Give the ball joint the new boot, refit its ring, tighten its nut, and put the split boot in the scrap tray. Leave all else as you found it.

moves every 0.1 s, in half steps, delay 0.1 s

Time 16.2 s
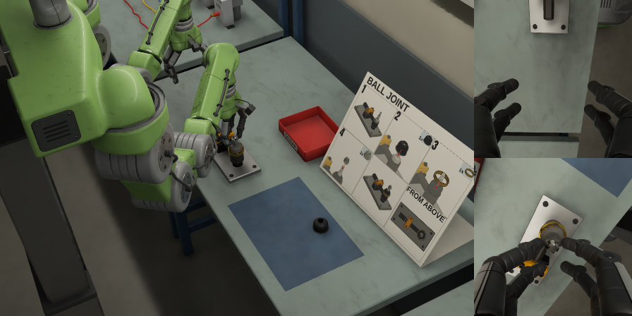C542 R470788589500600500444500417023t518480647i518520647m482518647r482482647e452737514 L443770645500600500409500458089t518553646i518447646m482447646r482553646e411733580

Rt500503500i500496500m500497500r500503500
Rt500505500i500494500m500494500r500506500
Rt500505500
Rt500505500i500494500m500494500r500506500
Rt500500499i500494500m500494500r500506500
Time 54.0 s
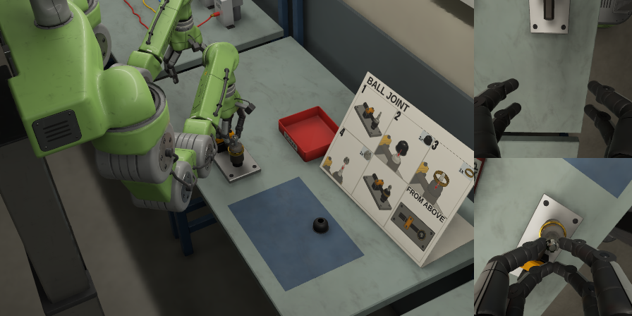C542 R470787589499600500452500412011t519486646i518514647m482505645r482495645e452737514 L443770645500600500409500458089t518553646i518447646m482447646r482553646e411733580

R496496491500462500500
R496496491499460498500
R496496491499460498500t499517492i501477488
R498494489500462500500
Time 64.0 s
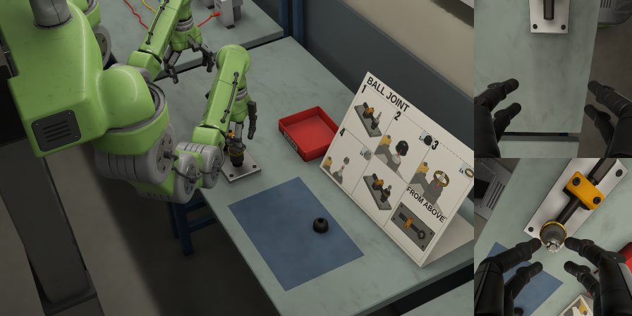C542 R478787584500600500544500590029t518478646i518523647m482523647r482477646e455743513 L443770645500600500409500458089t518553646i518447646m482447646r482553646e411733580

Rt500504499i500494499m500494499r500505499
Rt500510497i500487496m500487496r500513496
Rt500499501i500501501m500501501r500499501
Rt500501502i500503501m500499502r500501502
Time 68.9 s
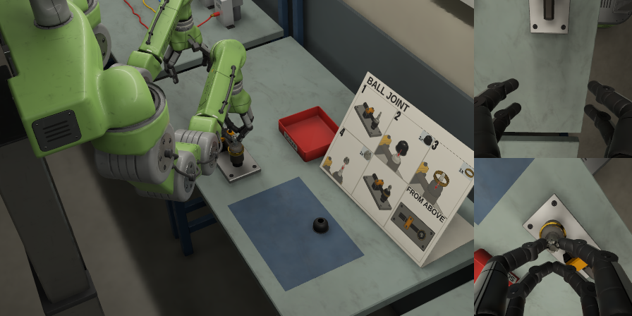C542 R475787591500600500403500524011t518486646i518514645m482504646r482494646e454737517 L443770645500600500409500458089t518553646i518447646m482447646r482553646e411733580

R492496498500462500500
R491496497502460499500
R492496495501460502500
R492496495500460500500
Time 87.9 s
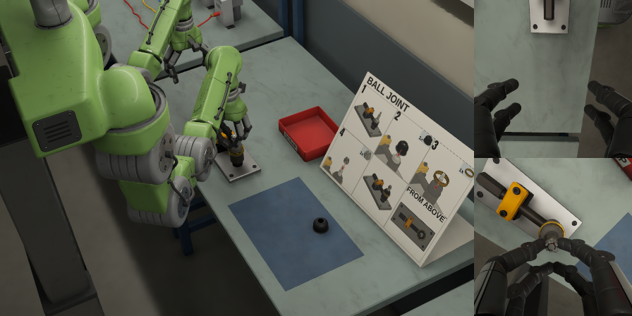C542 R472786582500600499592500460011t519485646i518512647m482505645r482495645e452734508 L443770645500600500409500458089t518553646i518447646m482447646r482553646e411733580

R501496497501460502500
R501496497501460502500
R501496497501460502500
R501496497500462500500
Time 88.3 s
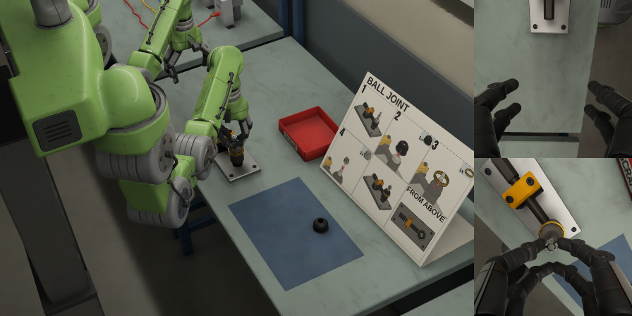C542 R473786582500600499599500488011t519485646i518512647m482505645r482495645e452732508 L443770645500600500409500458089t518553646i518447646m482447646r482553646e411733580

R499496498500476500500
hold
hold
R493494497
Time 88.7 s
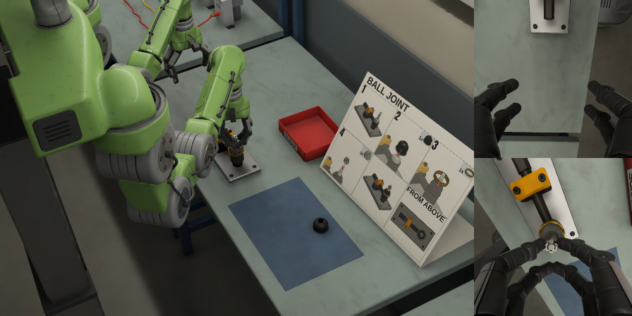C542 R474786582500600499600500506011t519485646i518512647m482505645r482495645e452731508 L443770645500600500409500458089t518553646i518447646m482447646r482553646e411733580

hold
R493494497
R493492497
hold
R492492495
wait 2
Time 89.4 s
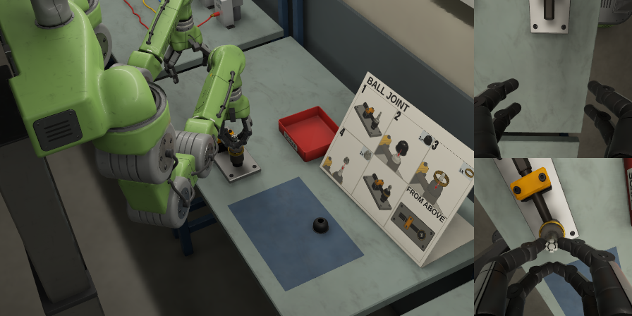C542 R474786582500600499600500506011t519485646i518512647m482505645r482495645e452731508 L443770645500600500409500458089t518553646i518447646m482447646r482553646e411733580

hold
Ri501473485
hold
Ri501472485
Ri501472485
Ri501472485
Ri501472485
Ri501472485
R498498497500500500500i501472485
Ri501472485
Ri501473485
Ri501473485
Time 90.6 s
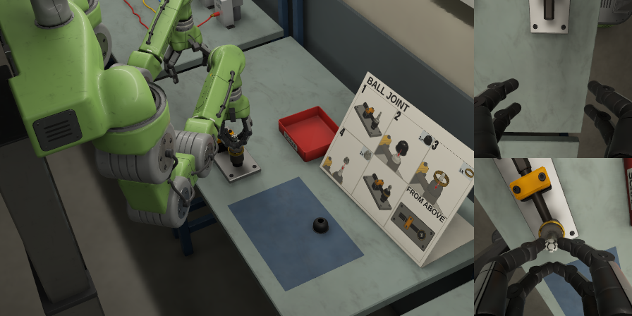C542 R474786582501600498600499506011t519485646i518512647m482505645r482495645e452731509 L443770645500600500409500458089t518553646i518447646m482447646r482553646e411733579

R500498496500500500500i501473485
Ri501473485
R498498497m500479488r500521488
Ri500474486r500520488
R500498496500500500500m500480488
Rm500481488r500519488
hold
R498498497m500482488r500518488
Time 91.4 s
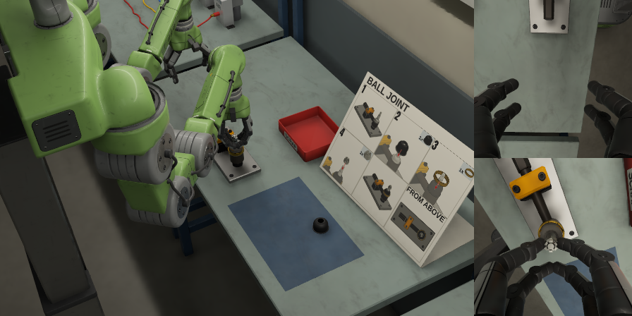C542 R475786582501600498600499506011t519484646i518511646m482505644r482495644e453731509 L443770645500600500409500458089t518553646i518447646m482447646r482553646e411733580

Rr500517489
Rt500508497i500485493m500492495r500508495
Rt500501500i500498500m500504501r500496501
Rt500499500i500501500m500506501r500494501
Rt500499500i500501500m500506501r500494501
Rt500498499i500501499
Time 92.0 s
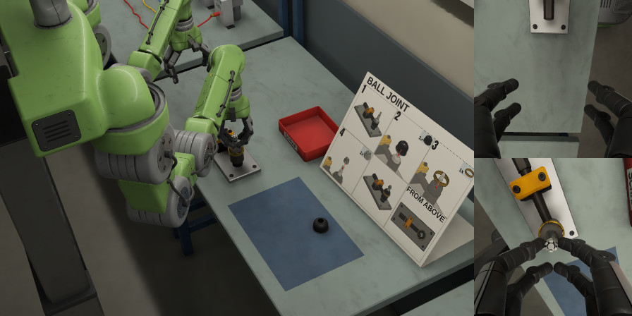C542 R474786582501600498600499506015t519483646i518514647m482509645r482491645e453731509 L443770645500600500409500458089t518553646i518447646m482447646r482553646e411733580

Rt500497500i500502499m500503500
Rt500493500i500509499m500510501r500490501
Ri500509500m500512501r500489501
Rt500497500i500506500
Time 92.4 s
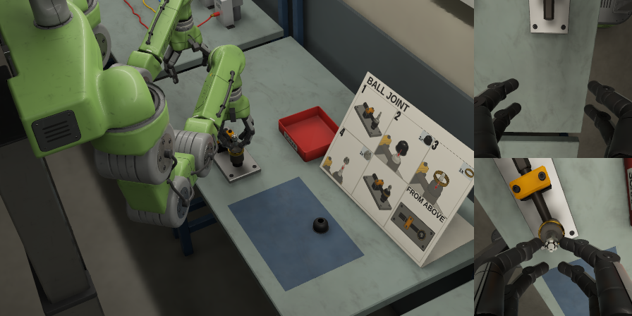C542 R474786581501600498600499506025t519478646i518518646m482516645r482484645e453731509 L443770645500600500409500458089t518553646i518447646m482447646r482553646e411733580

Rt500501501m500505501r500495501
R496496498503506501500
R491494497503518501500t500501500
R488494496503532501500
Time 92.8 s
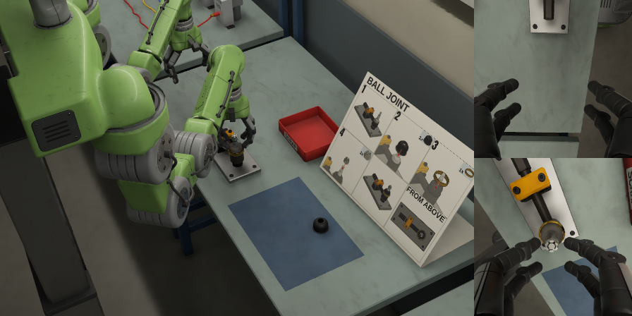C542 R474785582500600499600500501029t519477647i518522646m482524647r482477647e452731508 L443770645500600500409500458089t518553646i518447646m482447646r482553646e411733580

R487496499501546502500
R487500499500560500500m500499500r500501500
R488500500500576500500
R488500503500586500500
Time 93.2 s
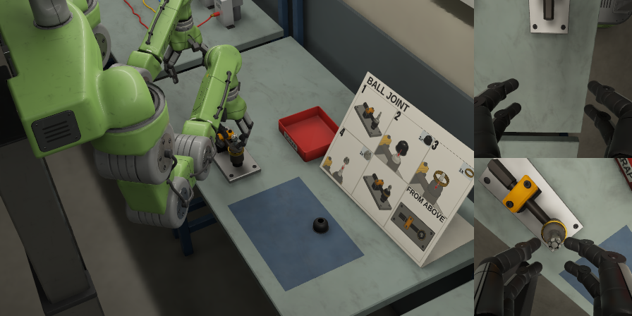C542 R471785582500600500591500459029t519477646i518522646m482523647r482477647e451733508 L443770645500600500409500458089t518553646i518447646m482447646r482553646e411733580

R487498506500590500500
R488498508500590500500
R491498508500588500500
R494498509500588500500
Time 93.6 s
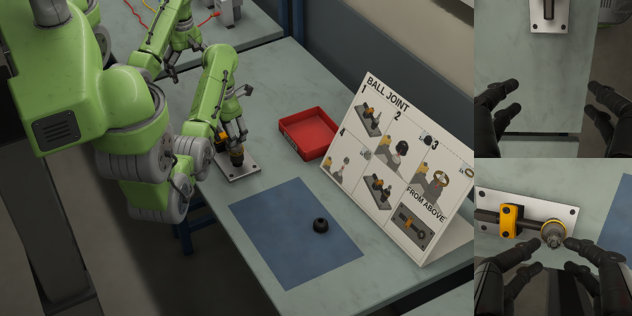C542 R469785584500600499554500416029t519477646i518522646m482523647r482478647e451735510 L443770645500600500409500458089t518553646i518447646m482447646r482553646e411733580

R495498510502590499500
R497500509502590499500
R499498510500590500500
R502500511500590500500
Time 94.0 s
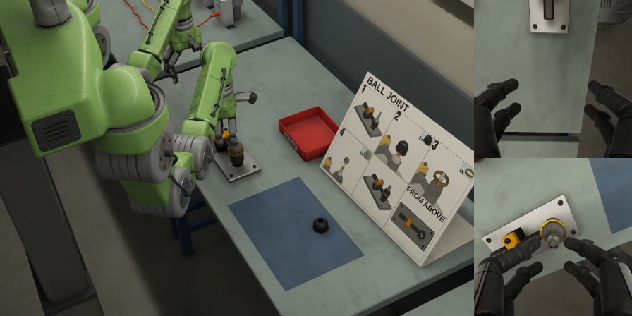C542 R468785587500600500493500400029t519477646i518522646m482523647r482478647e451736512 L443770645500600500409500458089t518553646i518447646m482447646r482553646e411733580

R505498511500590500500
R506500510500590500500
R508498509502590499500
R509500506502590499500
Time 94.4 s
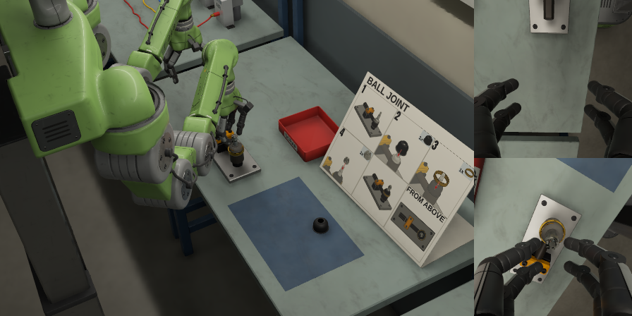C542 R470785590500600500433499426029t519477646i518522646m482523647r482478647e452736515 L443770645500600500409500458089t518553646i518447646m482447646r482553646e411733580

R509500503500588500500
R510498501500588500500
R513498499500590500500
R515498497500590500500
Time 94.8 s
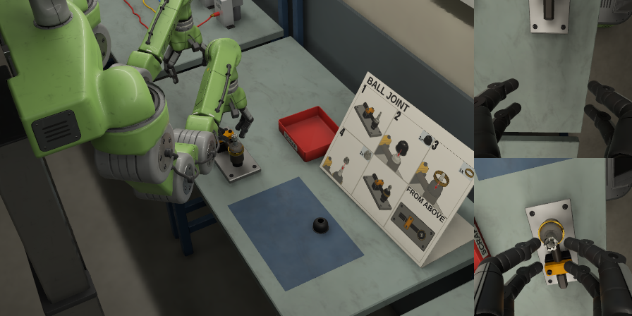C542 R472785591500600500402500482029t519477646i518522646m482523647r482478647e453737517 L443770645500600500409500458089t518553646i518447646m482447646r482553646e411733580

R514500496500590500500
R513500494502590499500
R511500491502588499500
R510498489500588500500
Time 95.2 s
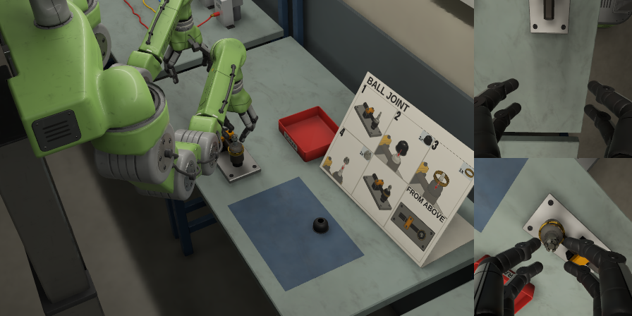C542 R476786591500600500411500545029t519477646i518522646m482523647r482478647e454738517 L443770645500600500409500458089t518553646i518447646m482447646r482553646e411733580

R509498487500590500500
R507498486500590500500
R504500483500590500500
R502498484500590500500
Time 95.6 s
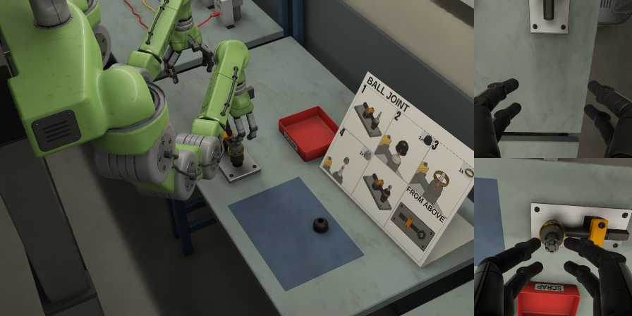C542 R478786588500600500457500590029t519477646i518522646m482523647r482478647e455740516 L443770645500600500409500458089t518553646i518447646m482447646r482553646e411733580

R502500484500590500500
R500498486500584500500
R497500485500572500500
R495500489500558500500
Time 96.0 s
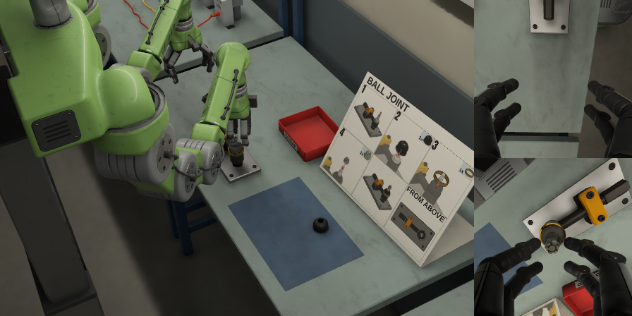C542 R478786586500600500518500598029t519477646i518522646m482523647r482478647e455742514 L443770645500600500409500458089t518553646i518447646m482447646r482553646e411733580

R496500491500542500500
R498498494500526500500
R500500496500512500500
R498498497500504500500
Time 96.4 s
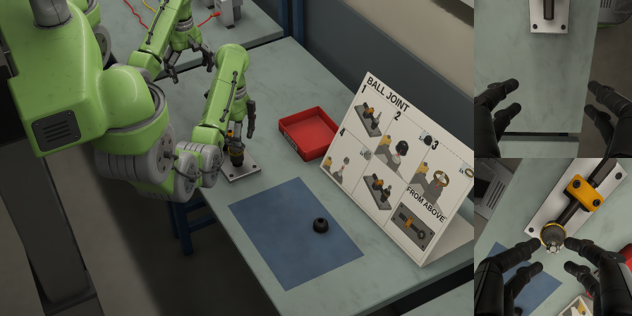C542 R477786584500600500544500590029t519477646i518522646m482523647r482478647e455743513 L443770645500600500409500458089t518553646i518447646m482447646r482553646e411733580

R498498497
hold
Rt500501500
R501498497t500504499i500494499m500493498r500507498
R502496496t500501500i500499500m500498500r500501500
Rt500504500i500496500m500496500r500504500
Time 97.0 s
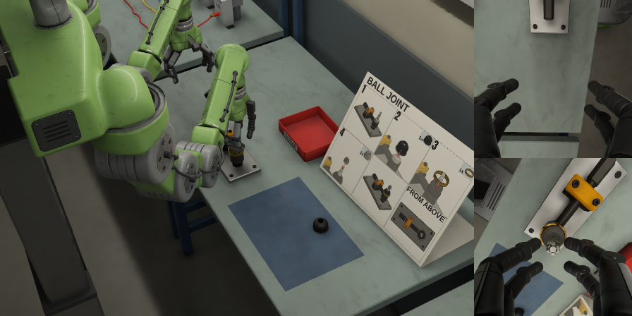C542 R477786584500600500545500589027t519478646i518521646m482522646r482479646e455743513 L443770645500600500409500458089t518553646i518447646m482447646r482553646e411733580

R500498496i500497501m500497501r500503501
Rt500504500m500496500
Rt500504500i500496500m500495500r500504500
Rt500504500i500495500m500495500r500505500
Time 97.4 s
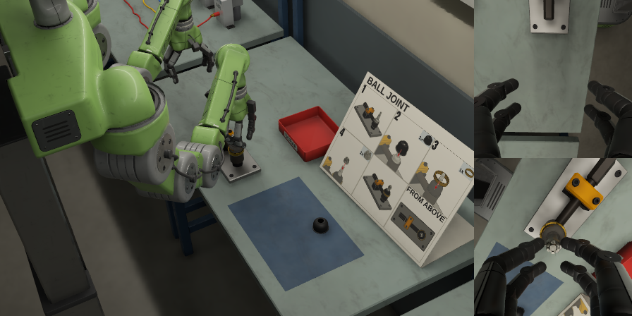C542 R478786584500600500545500590019t519482646i518517647m482517647r482483647e455743513 L443770645500600500409500458089t518553646i518447646m482447646r482553646e411733580

Rt500504500i500495500m500495500r500505500
Rt500499500i500500499m500495500r500505500
Ri500500499m500495500r500505500
Rm500495500r500505500
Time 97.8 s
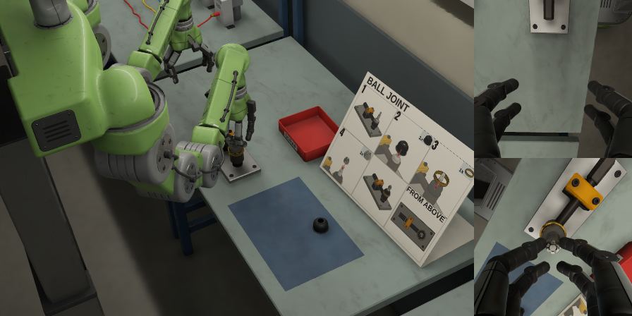C542 R478786584500600500545500590015t519485647i518516647m482511647r482488647e455743513 L443770645500600500409500458089t518553646i518447646m482447646r482553646e411733580

Rm500495500r500505500
Rm500497500r500503500
Rt500506498i500490497m500491496r500509496
Rt500513495i500481492m500483490r500517490
Rt500516493i500475488m500478486r500523486
Rr500521487
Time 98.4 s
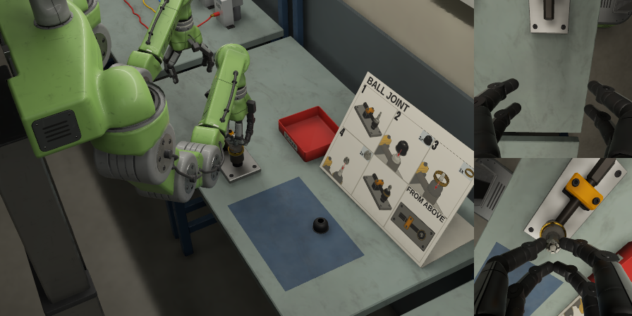C542 R478786584500600500545500590012t519486646i518514646m482505645r482495645e455743513 L443770645500600500409500458089t518553646i518447646m482447646r482553646e411733580

Rt500515493m500478488r500522488
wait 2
R499498498500484500500
R501496502500468500500
R501496502500460500500
R499496503502460499500
